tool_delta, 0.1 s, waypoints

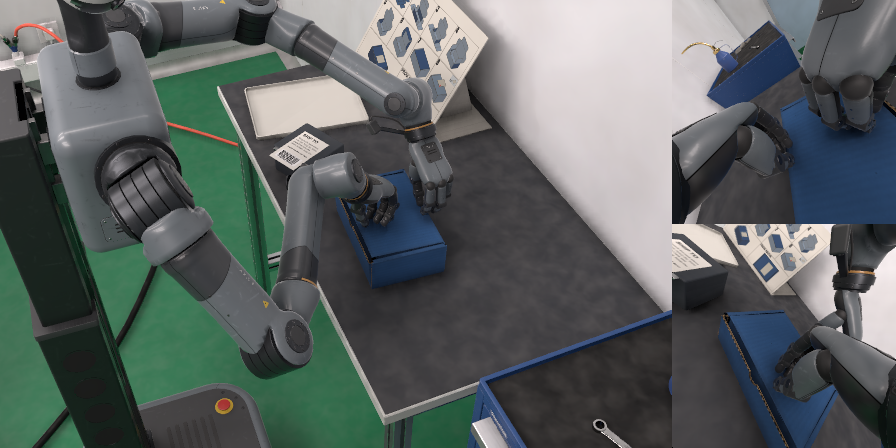R 44 1172 1201, 0 100 0, 67 0 74, 6, tips 17 35 123, 24 58 125, 6 57 125, -14 58 121. L 156 1176 1243, -5 100 -3, -49 0 87, 7, tips 17 -36 123, 25 -60 125, 6 -58 125, -13 -40 67. Base. Camera 1271, -1 70 71, 100 2 0

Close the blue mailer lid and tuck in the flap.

R501499510499500500501t499499501i500500500m500499499r500500500 L500500501500500500499t500499500i500502500m500501500r500500500 B500500500
